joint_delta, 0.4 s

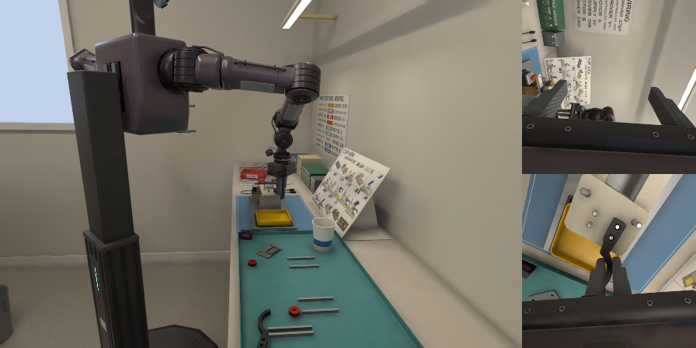R joints 84 51 -110 99 -66 -8 -124, 447 -248 988, 0 0 -100, 99 -15 0, 9. L joints 29 107 -82 121 46 34 -12, 429 304 1241, 71 -71 0, 0 0 100, 110. Torso joints 916. Base. Camera -413 -919 1349, 72 65 -26, 67 -74 2

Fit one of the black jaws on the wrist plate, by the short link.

R499499499498501500499512 B500500500
